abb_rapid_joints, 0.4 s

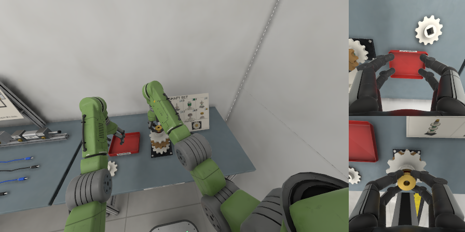R joints -22 29 70 12 121 146 -130, 583 3 231, 0 -1 -100, 6 -100 1, 13, tips 20 -14 144, 18 15 145, -18 16 145, -18 -17 145. L joints 7 6 79 32 109 162 11, 554 256 199, 0 -1 -100, -1 100 -1, 54, tips 19 35 146, 18 -35 147, -18 -35 147, -18 35 146. Torso joints 763. Base. Camera 117 -13 755, 72 -12 -68, -17 -99 0
T_ROB_R: MoveAbsJ [-22.0,29.3,70.3,11.9,121.3,145.6,-129.6], vmax, fine, tool0;
T_ROB_R: g_MoveTo 13.5;
T_ROB_R: Set_thumb [19.8,-14.0,144.0];
T_ROB_R: Set_index [18.4,15.5,144.5];
T_ROB_R: Set_middle [-18.4,16.0,144.6];
T_ROB_R: Set_ring [-18.4,-16.7,144.7];
T_ROB_L: MoveAbsJ [7.3,5.8,79.4,32.3,108.6,161.7,11.3], vmax, fine, tool0;
T_ROB_L: g_MoveTo 53.7;
T_ROB_L: Set_thumb [18.5,34.9,146.3];
T_ROB_L: Set_index [18.4,-34.8,146.6];
T_ROB_L: Set_middle [-18.4,-35.2,146.7];
T_ROB_L: Set_ring [-18.4,35.5,146.3];
Set_torso [762.8];
Set_base [0.0,0.0,0.0];

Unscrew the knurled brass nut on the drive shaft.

T_ROB_R: MoveAbsJ [-22.1,29.4,71.3,10.4,122.1,144.6,-142.6], vmax, fine, tool0;
T_ROB_R: g_MoveTo 16.4;
T_ROB_R: Set_thumb [19.9,-15.1,144.0];
T_ROB_R: Set_index [18.4,16.6,144.6];
T_ROB_R: Set_middle [-18.4,17.1,144.6];
T_ROB_R: Set_ring [-18.4,-18.6,144.8];
T_ROB_L: MoveAbsJ [7.3,5.6,79.2,32.6,108.7,161.6,11.4], vmax, fine, tool0;
T_ROB_L: g_MoveTo 54.0;
T_ROB_L: Set_thumb [18.6,34.8,146.1];
T_ROB_L: Set_index [18.4,-35.0,146.3];
T_ROB_L: Set_middle [-18.4,-35.5,146.4];
T_ROB_L: Set_ring [-18.4,36.3,146.8];
Set_torso [763.9];
Set_base [-0.2,-0.1,0.0];
